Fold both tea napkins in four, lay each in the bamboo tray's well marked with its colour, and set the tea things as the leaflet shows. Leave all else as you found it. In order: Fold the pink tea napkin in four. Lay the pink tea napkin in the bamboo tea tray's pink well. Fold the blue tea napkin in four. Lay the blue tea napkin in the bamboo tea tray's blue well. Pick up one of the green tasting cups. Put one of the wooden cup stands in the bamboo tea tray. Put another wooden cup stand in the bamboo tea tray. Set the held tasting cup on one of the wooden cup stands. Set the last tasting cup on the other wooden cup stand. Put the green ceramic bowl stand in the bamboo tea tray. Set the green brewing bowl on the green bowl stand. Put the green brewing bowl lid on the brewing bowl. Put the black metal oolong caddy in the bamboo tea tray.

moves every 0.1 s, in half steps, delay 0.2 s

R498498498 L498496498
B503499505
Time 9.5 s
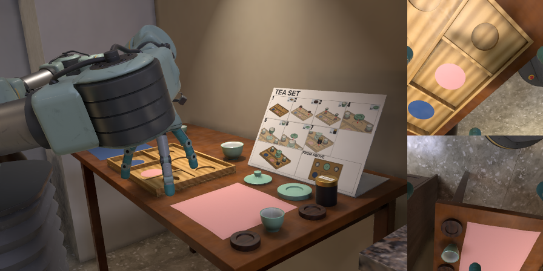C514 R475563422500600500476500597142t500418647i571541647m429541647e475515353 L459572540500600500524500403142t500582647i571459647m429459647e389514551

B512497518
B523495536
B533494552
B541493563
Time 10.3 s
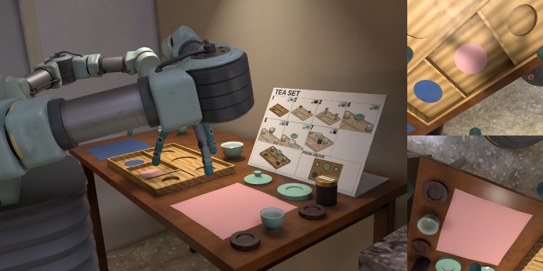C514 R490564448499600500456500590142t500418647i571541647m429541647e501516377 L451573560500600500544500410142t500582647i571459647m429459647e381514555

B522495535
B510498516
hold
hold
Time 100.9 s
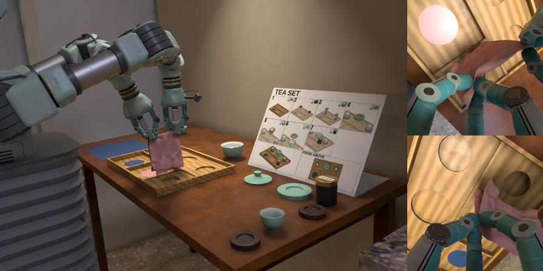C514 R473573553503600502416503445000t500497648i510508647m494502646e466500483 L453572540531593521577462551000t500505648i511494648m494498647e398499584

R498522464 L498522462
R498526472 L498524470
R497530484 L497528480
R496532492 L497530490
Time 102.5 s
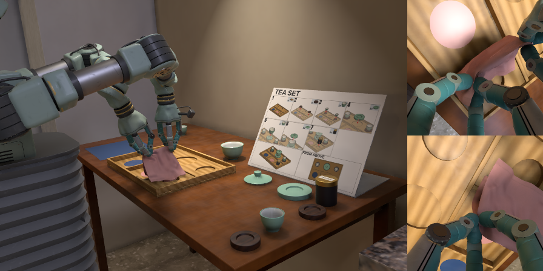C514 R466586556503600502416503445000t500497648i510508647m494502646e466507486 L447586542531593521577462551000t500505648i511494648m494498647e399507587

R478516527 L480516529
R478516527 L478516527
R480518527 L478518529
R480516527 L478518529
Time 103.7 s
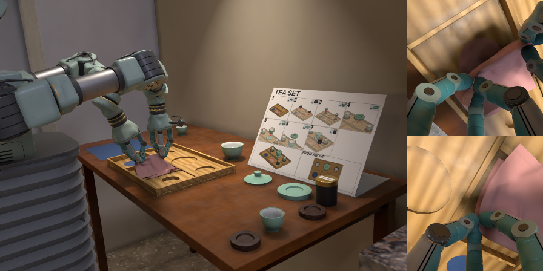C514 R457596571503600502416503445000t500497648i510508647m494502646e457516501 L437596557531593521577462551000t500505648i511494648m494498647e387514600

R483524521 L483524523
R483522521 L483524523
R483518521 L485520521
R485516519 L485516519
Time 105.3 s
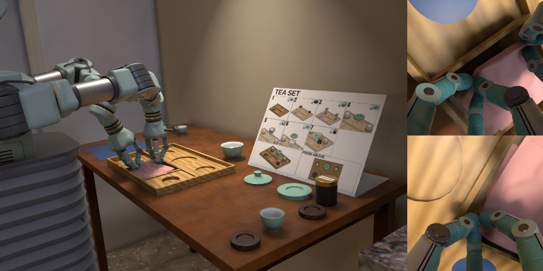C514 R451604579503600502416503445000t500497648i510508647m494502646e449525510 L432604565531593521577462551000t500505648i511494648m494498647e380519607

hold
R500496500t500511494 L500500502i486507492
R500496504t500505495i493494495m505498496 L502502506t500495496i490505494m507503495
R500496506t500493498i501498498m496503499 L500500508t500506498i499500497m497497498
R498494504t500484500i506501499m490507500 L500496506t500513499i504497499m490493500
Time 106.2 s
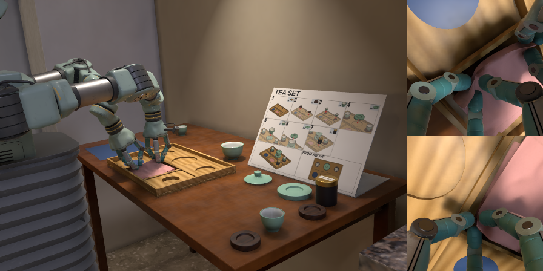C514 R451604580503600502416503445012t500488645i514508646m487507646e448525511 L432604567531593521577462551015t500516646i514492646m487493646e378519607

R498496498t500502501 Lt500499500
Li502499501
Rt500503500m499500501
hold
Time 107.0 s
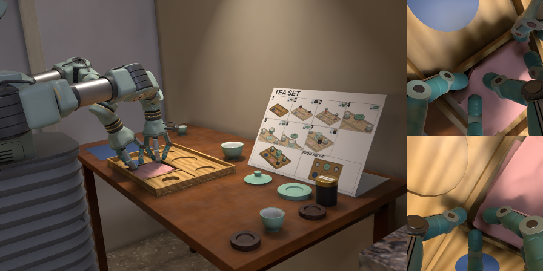C514 R451603581503600502416503445022t500481647i517510646m484510647e447525511 L431603568531593521577462551022t500519647i516491646m483490647e377519608

R491462515 L489460519i499500500
R493460516 L485458521
R493458512 L485456521
R495456510 L483456521
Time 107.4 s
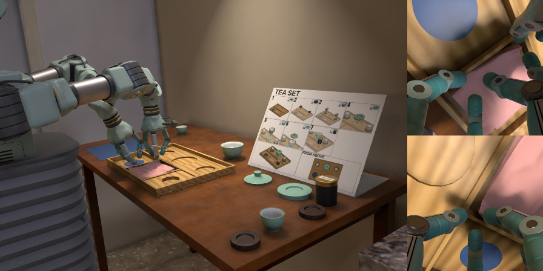C514 R449598584503600502416503445022t500481647i517510646m483510647e444523513 L430598571531593521577462551023t500519647i517490647m483490647e374516609

R498458508 L485458521
R498462506 L485464519e465474508
R500468504 L487472515
R500474500 L489478511
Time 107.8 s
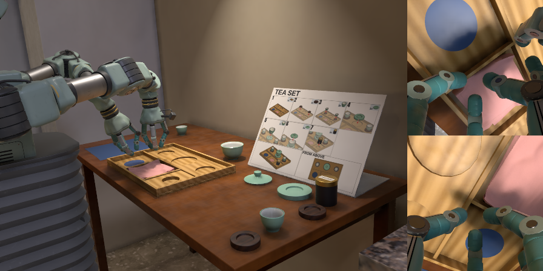C514 R449591586503600502416503445022t500481647i517510646m483510647e441520515 L427591575531593521577462551022t500519647i516490647m483490647e367511612

R500480498 L494484506
hold
R498494496
hold
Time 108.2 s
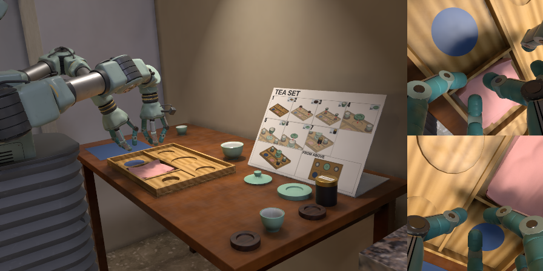C514 R449588587503600502416503445022t500481647i517510646m483510647e439519516 L426588577531593521577462551022t500519647i516490647m483490647e363508612

hold
L498498498
hold
hold
R498498494
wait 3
R498496494
R500496492 B500501500
R503496490 B500502500
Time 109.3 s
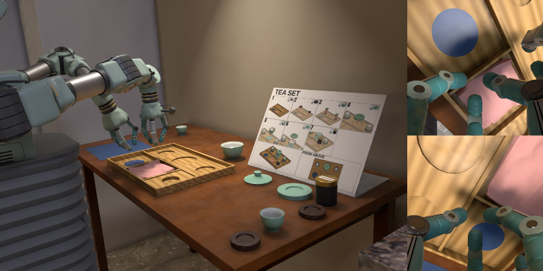C514 R449588587503600502416503445022t500481647i517510646m483510647e439519516 L426588577531593521577462551022t500519647i516490647m483490647e363508612

R503498488 B500504500
R503498486 B500505500
R505498484 B500506500
R509496481 B500507500
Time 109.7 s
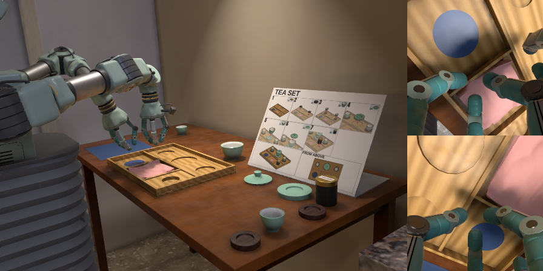C514 R449588587503600502416503445022t500481647i517510646m483510647e440518516 L425588578531593521577462551022t500519647i516490647m483490647e362508613

R511498479 B500509500
R511498477 B500510500
R512498475 B500511501
R512496473 B500511501
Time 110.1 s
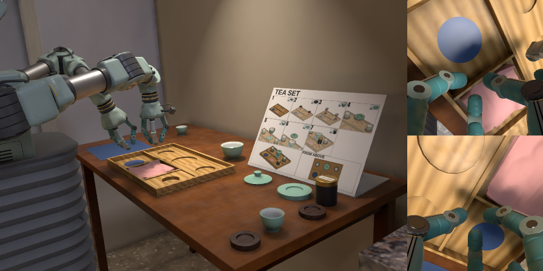C514 R449588587503600502416503445022t500481647i517510646m483510647e441517516 L423588580531593521577462551022t500519647i516490647m483490647e360508615

R516496471 B500512500
R516496469 B500513500
R518498467 B500514500
R518498467 B500515500
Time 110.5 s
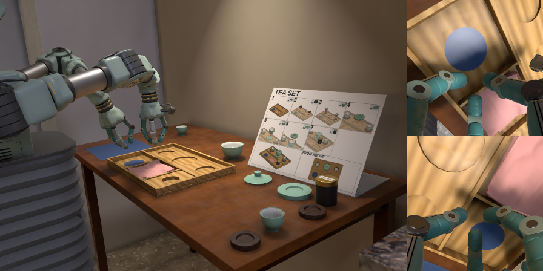C514 R449588588503600502417503445022t500481647i517510646m483510647e443515517 L421588585531593521577462551022t500519647i516490647m483490647e358508619

R520498465 B500516500
R520496463 B500517500
R520496461 B500517500
R522496461 B500517500
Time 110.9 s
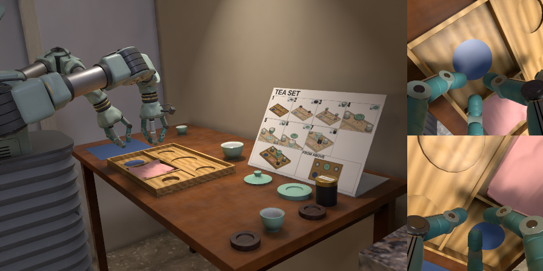C514 R449588588503600502416503445022t500481647i517510646m483510647e445514517 L417588590531593521577462551022t500519647i516490647m483490647e354508624

R522498459 B499517501
R524498459 B499518501
R522498459 B500518500
R522496461 B500518500
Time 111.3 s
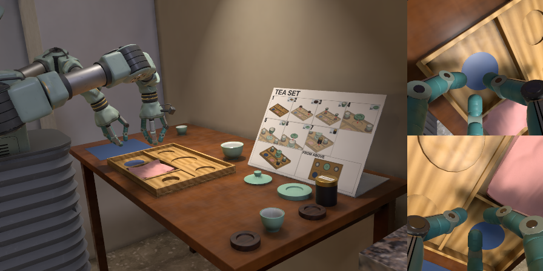C514 R448588588503600502417503445022t500481647i517510646m483510647e446512517 L413588596531593521577462551022t500519647i516490647m483490647e350508630

R524498461 B500518500
R524498459 B500518500
R522496459 B500518500
R522498459 B500518501
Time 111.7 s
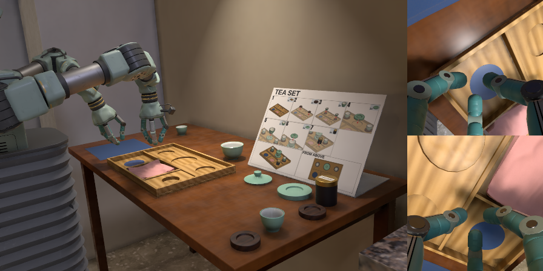C514 R448588588503600502417503445022t500481647i517510646m483510647e446511518 L409588602531593521577462551022t500519647i516490647m483490647e346508636

R522498461 B500518500
R522498463 B500517500
R522498463 B500516500
R520496463 B500516501
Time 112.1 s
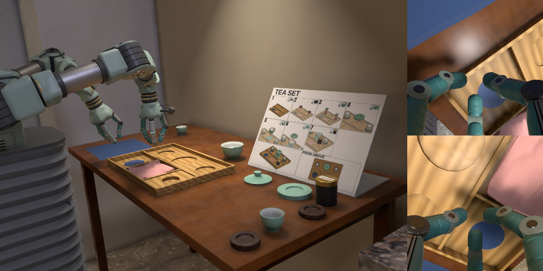C514 R448588588503600502417503445022t500481647i517510646m483510647e446510518 L405588608531593521577462551022t500519647i516490647m483490647e342508642

R520496463 B500515500
R518496467 B500514500
R518498469 B500513500
R516498471 B500513500
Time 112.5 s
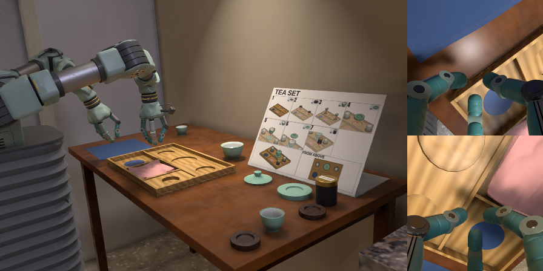C514 R448587588503600502417503445022t500481647i517510646m483510647e445509518 L401588613531593521577462551022t500519647i516490647m483490647e338508648

R516498473500502500500 B500512500
R514498475 B500511500
R511498477 B500510500
R511498479 B500509500
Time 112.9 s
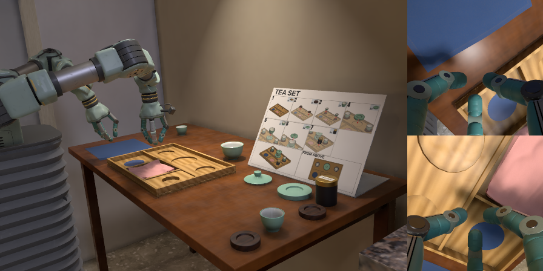C514 R449587588503600502416503445022t500481647i517510646m483510647e444508518 L398588618531593521577462551022t500519647i516490647m483490647e335508652

R509496483 B500507500
R509498485 B500506500
R507498484 B500505500
R505498488 B500504500
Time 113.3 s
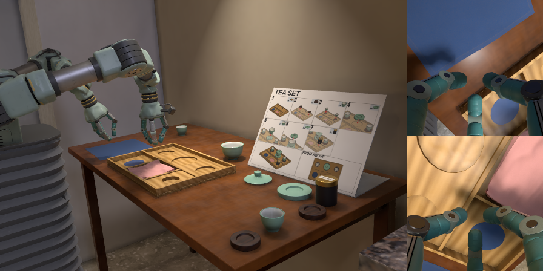C514 R449587587503600502416503445022t500481647i517510646m483510647e444508518 L396588621531593521577462551022t500519647i516490647m483490647e333508655

R500498492 B500503500
R500496494
hold
hold
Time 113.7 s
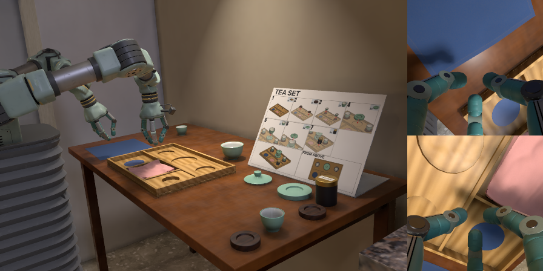C514 R449588587503600502416503445022t500481647i517510646m483510647e443508518 L395588622531593521577462551022t500519647i516490647m483490647e332508657

hold
hold
hold
B500501500
B500507500
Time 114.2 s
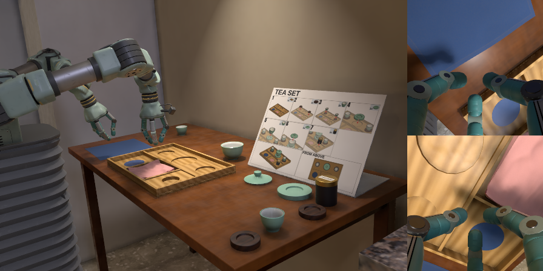C514 R449587587503600502416503446022t500481647i517510646m483510647e443508518 L395588622531593521577462551022t500519647i516490647m483490647e332508657

B500518500
B500531500
B500543500
B500553500
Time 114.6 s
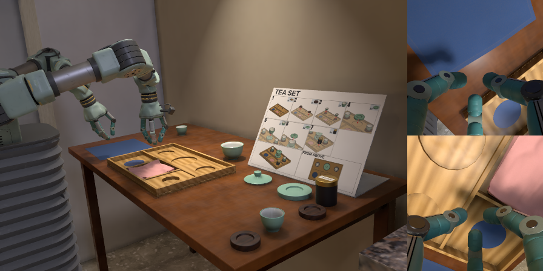C514 R447588590502600503416503446022t500481647i517510646m483510647e442508521 L394587624531593522577462551022t500519647i516490647m483490647e330508659

B500560500
B500564500
B500565500
B500563500
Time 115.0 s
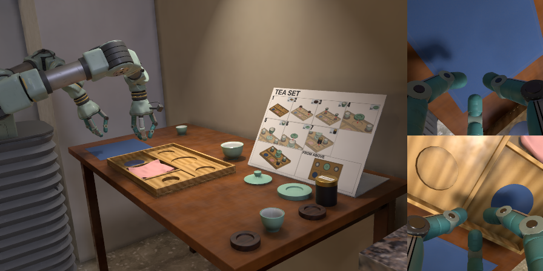C514 R434587609503600502416503445022t500481647i517510646m483510647e430508538 L381588644531593521577462551022t500519647i516490647m483490647e319508676

B500558500
B500551500
B500543500
B500532501
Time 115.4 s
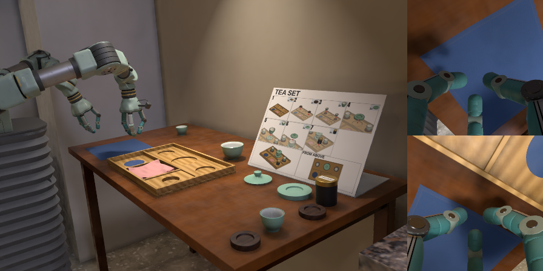C514 R420587630503600502416503446022t500481647i517510646m483510647e416508559 L367588665531593521577462551022t500519647i516490647m483490647e305508698

B500519501
hold
hold
hold
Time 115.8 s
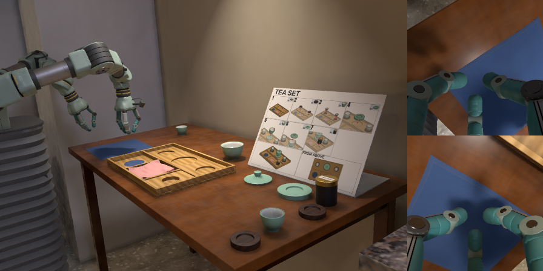C514 R413587640503600502416503445022t500481647i517510646m483510647e409508570 L360588675531593521577462552022t500519647i516490647m483490647e298508709

hold
hold
hold
hold
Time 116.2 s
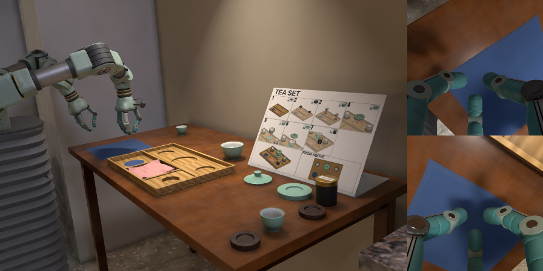C514 R414587639503600502416503445022t500481647i517510646m483510647e409508570 L361587674531593521577462551022t500519647i516490647m483490647e297508709

hold
hold
R496500496502506502500t500493500i505503501m495503500 L512498501496496502500t500507500i506497500m495497500
R490502495504512504500t500485500i513507501m487507500 L528498506490490503500t500515500i513493500m487493500
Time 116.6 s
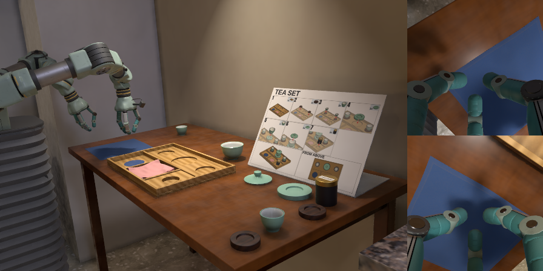C514 R414587640503600502416503445022t500481647i517510646m483510647e408508571 L360588674531593521577462551022t500519647i516490647m483490647e297508709

R486506495506520506500i512507500 L545502511482482507500
R484512493505524510500 L555504513477478509500
R485516491507528510500 L559510514473474510500
R485518491507530512500 L557514511473474510500
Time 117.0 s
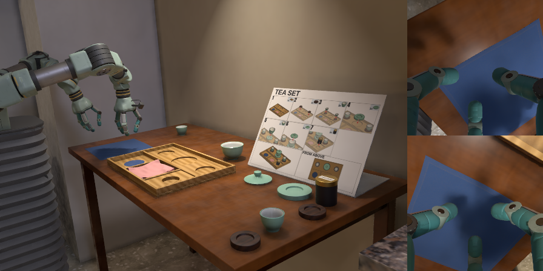C514 R412588639501600504412502452047t500468647i527515647m473515647e409509570 L365588675528595517574468559047t500532647i527484647m473484647e298509709

R484520493509530511500 L553518511473472510500
R484522493507530512500 L549518511473474508500
R486524495507530510500 L541524510473474508500
R490526495507530510500 L536526508473474508500
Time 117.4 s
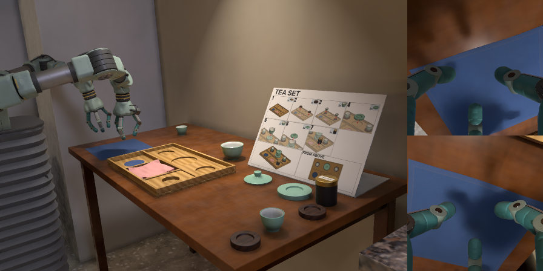C514 R410592639495599509405498468052t500466647i529517647m471517647e411512566 L375591678519598505566483574052t500534647i529483647m470483647e303514708

R492528496509530511500 L528530508473472510500
R494528496509528511500 L522530505473474510500
R496532496506522508500 L512534503477476509500
R498534498504514506500 L506534500482482507500
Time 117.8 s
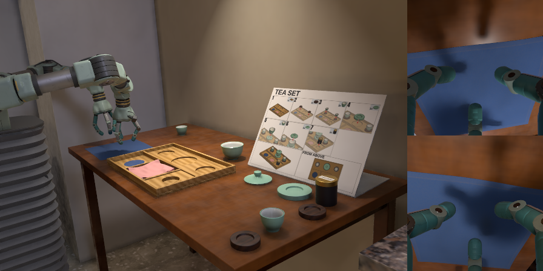C514 R408597638490599514402493484052t500466647i529517647m471517647e413517563 L381596679514599492554499584052t500534647i529483647m470483647e307520707

R498534498 L500536500
R498530498 L500536500
R498524498 L498530498498498500500
R498518498 L498522498
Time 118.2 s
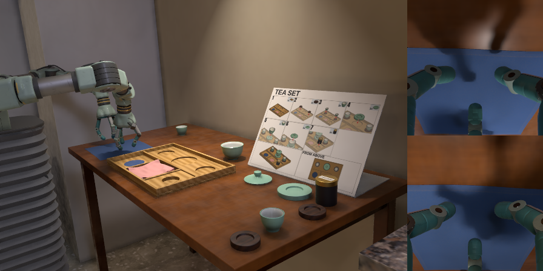C514 R408603638488598517401489492052t500466647i529517647m471517647e415523561 L382602679511598483545510589052t500534647i529483647m470483647e309527707

R498510498 L498512498
R498504498
hold
hold
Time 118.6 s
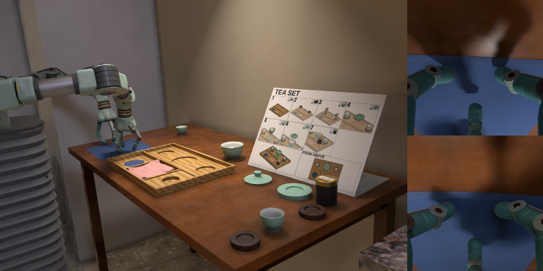C514 R408606638488598517401489492052t500466647i529517647m471517647e415525561 L382606679511598483544511589052t500534647i529483647m470483647e309530707

hold
hold
R498498500
R498498502
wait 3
R498500498 L498500500
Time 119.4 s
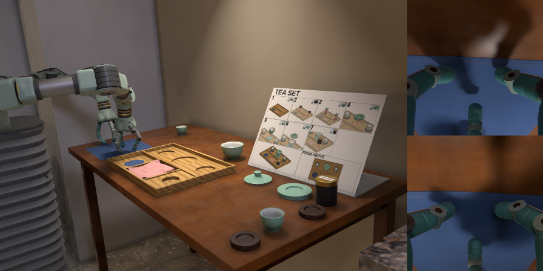C514 R408606639488598517401489492052t500466647i529517647m471517647e415525561 L382606679511598483544510589052t500534647i529483647m470483647e309530707

R498502498 L498504500
R498506498 L498506500
R498508498 L500508500
R498508498 L500508500
R496506498 L500508500
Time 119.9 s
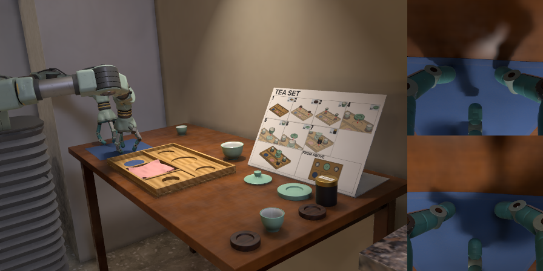C514 R408607639488598517401489492052t500466647i529517647m471517647e415526562 L382607679511598483544511589052t500534647i529483647m470483647e309531707

hold
hold
R498504498 Lt500501500
hold
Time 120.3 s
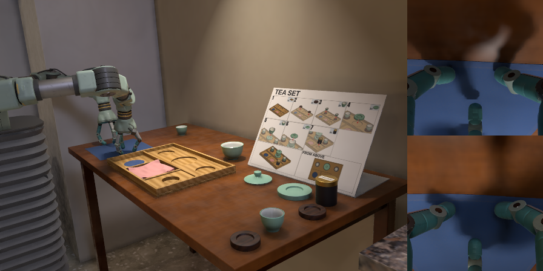C514 R408608639488598517401490492052t500466647i529517647m471517647e415527562 L382608680511598483544510589051t500533646i529482647m470483647e309531707

Li501501500
hold
Rt500505500i496498500m505497499 Lt500496500i496503500m504502500
R498502496 L498504500
R498504496t500505500m505497500 Lm504502500
Rt500505500i496497500m504498500 L496504502t500496500i497503500m504502500
R498502494t500505500m504498500 Li497503500m504502500
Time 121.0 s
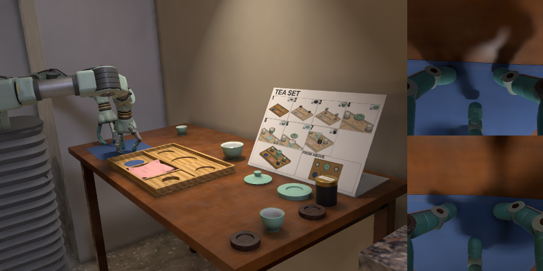C514 R408608639489598517401490492045t500469647i527516646m474515646e415527562 L382608680511598483544510589046t500531646i527483646m473484647e310531707

R498502494i496497500m504498500 Lt500497500i497503500m504502500
Rt500504500i496497500m504498500 L496504500t500497501i497503501m504502500
R500502494t500504500m504498500 L494504500t500497501i497503501m504503500
Rt500504500i496498500m504498500 L494502500t500497501i497503501m504503500
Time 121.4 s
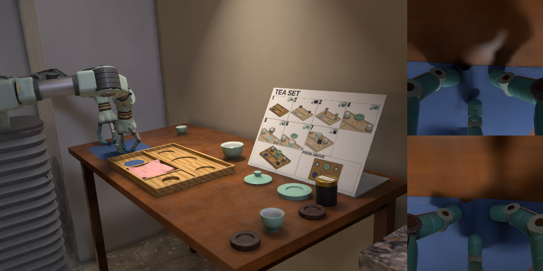C514 R408608638489598517401490492035t500475646i523514646m478513646e415527561 L382608680512598483544510589037t500526646i523486646m477487647e309531707

R500502494t500504500i496498500m504498500 L494504502t500496500i496503500m504503500
Rt500504500i496498500m504498500 Lt500496500i496503500m504502500
R500502494t500504500i497497500m504497500 Lt500495500i496503500m505502500
Rt500504500i497497500m504497500 L496502500i496503500m505502500
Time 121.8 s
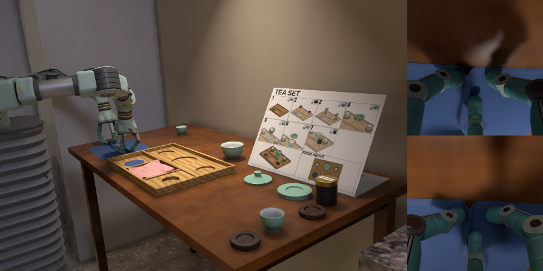C514 R408608638488598517401490492026t500479646i519511646m482510647e415527561 L382608681512598483544510589028t500522646i519488647m482490647e309531707

R498500494t500504500i497497500m504497500 L494502500t500496500i496503500m505503500
R500500494t500504501i497498501m505498500 Lt500496501i496503500m504503500
R500500494t500504501i497498501m505498500 L494502500t500496501i496503500m505503500
R500500494t500504500i496498500m505498500 L496502502t500496501i496503500m505503500
